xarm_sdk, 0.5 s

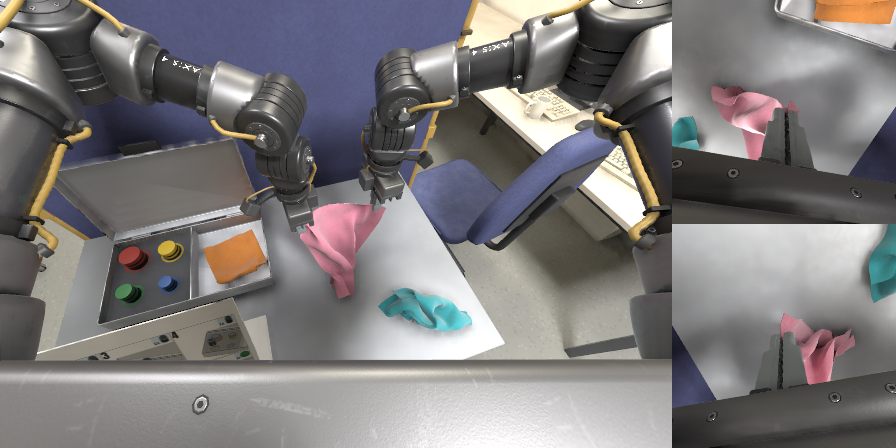R 502 -97 187, 0 0 -100, -95 -32 0, 2. L 441 81 181, 1 0 -100, 94 33 1, 2. Base. Head 0 56. Camera 121 0 670, 56 0 -83, 0 -100 0
right.set_servo_cartesian([502.0, -96.7, 186.7, 179.7, 0.0, -71.5])
right.set_gripper_position(14)
left.set_servo_cartesian([440.8, 81.5, 181.0, 179.7, 0.1, 109.4])
left.set_gripper_position(16)
base.move(0.0, 0.0, 0.0)
head.move(-0.1, 56.2)

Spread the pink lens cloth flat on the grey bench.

right.set_servo_cartesian([535.9, -114.1, 239.0, 179.8, 0.0, -77.6])
right.set_gripper_position(0)
left.set_servo_cartesian([491.6, 86.0, 238.1, 179.8, 0.1, 102.5])
left.set_gripper_position(9)
